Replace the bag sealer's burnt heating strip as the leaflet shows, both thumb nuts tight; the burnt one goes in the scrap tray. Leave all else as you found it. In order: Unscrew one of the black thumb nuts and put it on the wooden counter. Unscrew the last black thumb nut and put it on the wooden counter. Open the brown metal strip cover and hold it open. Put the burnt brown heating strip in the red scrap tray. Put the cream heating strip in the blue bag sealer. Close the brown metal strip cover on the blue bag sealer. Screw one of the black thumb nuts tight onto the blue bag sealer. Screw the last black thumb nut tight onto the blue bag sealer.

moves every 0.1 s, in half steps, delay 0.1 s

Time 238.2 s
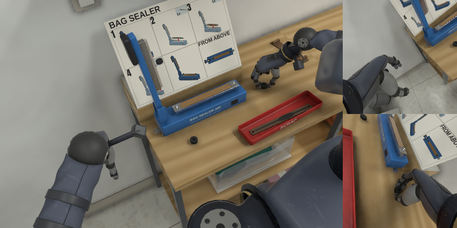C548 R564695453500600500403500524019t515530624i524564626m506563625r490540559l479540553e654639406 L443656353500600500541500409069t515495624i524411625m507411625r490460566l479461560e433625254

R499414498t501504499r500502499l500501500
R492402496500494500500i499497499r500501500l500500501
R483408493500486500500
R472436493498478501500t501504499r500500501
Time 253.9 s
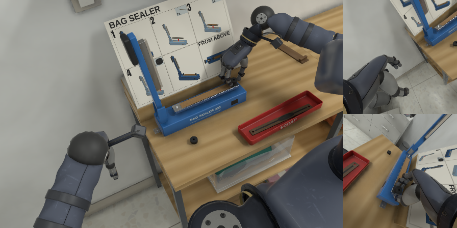C548 R534679445500600500411500454022t515529624i524566625m506566626r490540566l479539560e619647417 L443656353500600500541500409070t515495624i524411625m507411625r490460566l479461560e433625254

R502502499500572500500t500507498i500498499m500496498r500500497l501500497e558500490
R500500500502590499500t501510498i499495499m500494498
R499500498500594500500t501509498i499495499m500494498r500500497
R499500498501594502500i499495499r500500497l501500497e531504491
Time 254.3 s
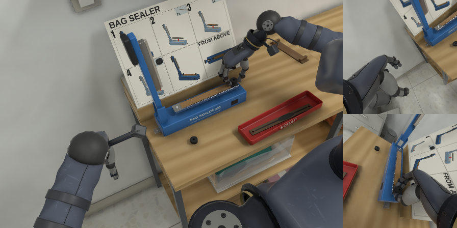C548 R535679444501600500400501497020t515531624i524565625m506566625r490540564l479539557e628646416 L443656353500600500541500409070t515495624i524411625m507411625r490460566l479461560e433625254

R500500500501596502500t502509498
R500500500500598500500r500500497
R500500500500602500500r500500497l500500498
R500500500500606500500i499495499l500500498
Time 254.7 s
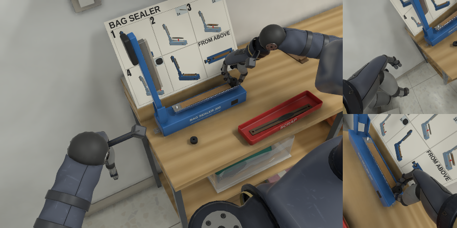C548 R534679444500600500429500570019t515531624i524564625m506565625r490540560l480539555e629648415 L443656353500600500541500409070t515495624i524411625m507411625r490460566l479461560e433625254

R500500500500604500500t501506498i499496499m500496499
R498500501499590498500t500502500i500499500m500499500r500500501l500500501
R500500500499562498500t500499500i500501500m500501500
R500500500501506497500t500498500i500503500m500503500
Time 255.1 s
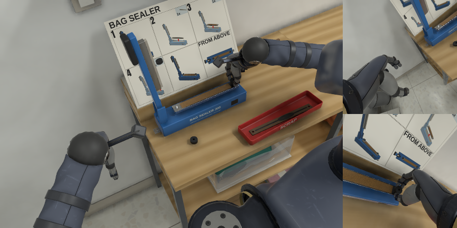C548 R534679444500600500492500600020t515530624i524565625m506565625r490540559l479539554e615650417 L443656353500600500541500409070t515495624i524411625m507411625r490460566l479461560e433625254

R500502500499454498500t500497500i500504500m500504500e538490499
R503502501500418500500
R504500501500398500500t500498500
R502500499498394501500t500498500r500500502l501500501
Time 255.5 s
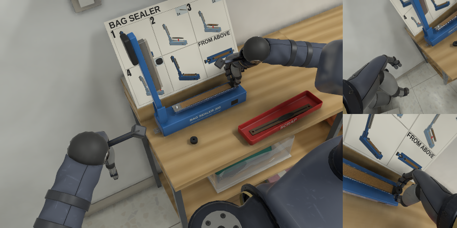C548 R535680444501600500455500589027t515527624i524569625m506569625r490540560l479539554e626648416 L443656353500600500541500409070t515495624i524411625m507411625r490460566l479461560e433625254

R500498500499398503500t500498500l500500503e550478493
R501498502499402503500t500498500i500501500l500500503
R501496502499406503500t500498500r500500502l500500503
R501496502499406503500t500503500i500499500m500499500r500500504l500500503
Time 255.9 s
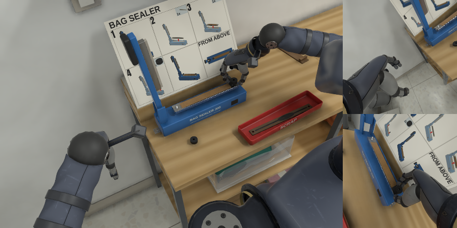C548 R535680444502600500406502534029t515525624i524569625m506569625r490540562l479539557e632645415 L443656353500600500541500409070t515495624i524411625m507411625r490460566l479461560e433625254

R501498502499406503500t501508499i500496499m500497499r500501502l500500501
R499498503499410503500t500505500i500495500m500495500r500500503l500500501
R498498501501420502500i500496500m500495500
R499498498501438502500t500499500i500501500m500501500
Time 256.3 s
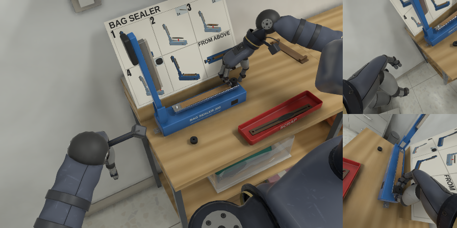C548 R535679445500600500406500467022t515530624i524566625m506567625r490540565l479539559e621646417 L443656353500600500541500409070t515495624i524411625m507411625r490460566l479461560e433625254

R501500497500468500500t500505498i499500499m500500499r500500499
R500500500500490500500t501510497i499498499m500499498r500500497l501500497
Rt500506499i500499500m500498499
Rt500502500m500499500r500500497
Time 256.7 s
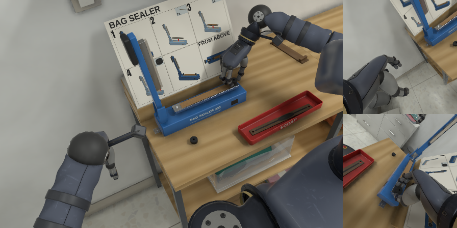C548 R535679445500600500415500447021t516531623i523566624m506567624r491540564l479539558e618645418 L443656353500600500541500409070t515495624i524411625m507411625r490460566l479461560e433625254

R500498500500508500500t500503500m500498500r500500497l500500498
R500500500500532500500t500504499i500499500l500500498
R500500500500558500500r500500497l500500498e550500493
R500500500500578500500t500505499i500498500m500498500l500501498
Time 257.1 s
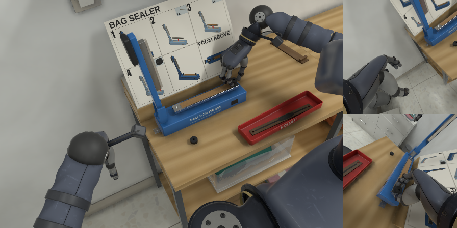C548 R535679445500600500407500462021t515530624i524566625m506566625r491540561l479539555e624646417 L443656353500600500541500409070t515495624i524411625m507411625r490460566l479461560e433625254

R500500500500590500500t501507498m500497499r499501498
R499500498500594500500i499497499m500496499r499501498l500501498
R499500498500594500500t501508498i499496499e527500493
R500500500500594500500t501509498m500495499r500501498l500501498
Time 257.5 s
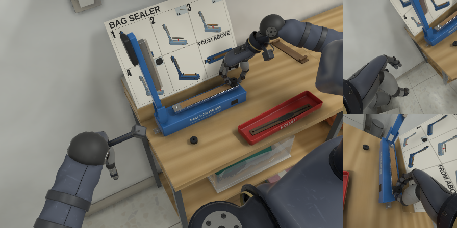C548 R535679444501600500402501519020t515531624i524566625m507566625r490540559l479540553e632645415 L443656353500600500541500409070t515495624i524411625m507411625r490460566l479461560e433625254

R500500500500594500500i499496499
R498500501500598500500l500501499
R498500501500604500500i499495499m499495498r500501499
R498500501500602500500t500506499i500497500m500497499
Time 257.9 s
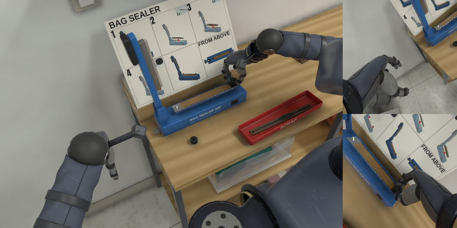C548 R535679444500600500446500584020t515531624i524566625m507566625r490541557l478541551e625647417 L443656353500600500541500409070t515495624i524411625m507411625r490460566l479461560e433625254

R499500503500588500500t500502500i500499500m500499500
R501500502499556498500t500499500i500502500m501502500r500499501
R503500501499502498500t501499500i500503500m500503500
R503500501499452498500t501497499i500505500m500504500e542490498
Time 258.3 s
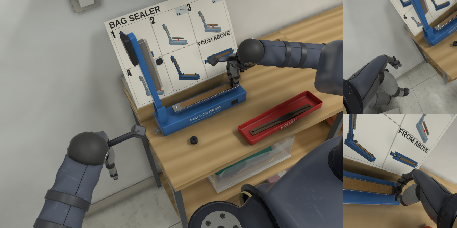C548 R534679444500600500495500600023t515529624i524566625m507567625r490541557l478541551e616648417 L443656353500600500541500409070t515495624i524411625m507411625r490460566l479461560e433625254

R503502501499416498500i500503500
R503502501500398500500i500501500
R502500499501396502500t500498500r500500502l500499501
R500498500501400502500t499498501r500498503l501498505e544482493
